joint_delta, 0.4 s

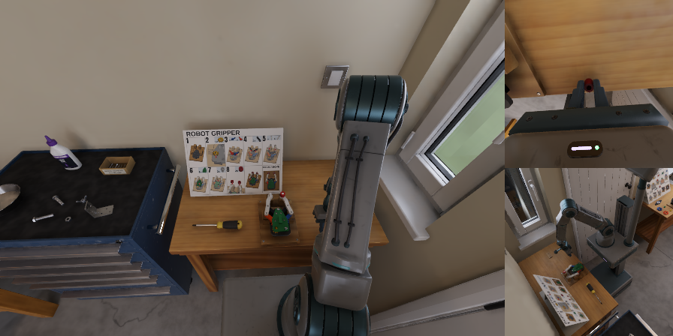R joints 13 38 -13 132 12 20 -36, 351 -153 34, -17 0 -99, 0 -100 0, 16. Torso joints 609. Base. Camera 4 146 770, 68 -3 -73, -5 -100 0

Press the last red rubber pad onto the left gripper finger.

R369396462499479613611484 B500500500
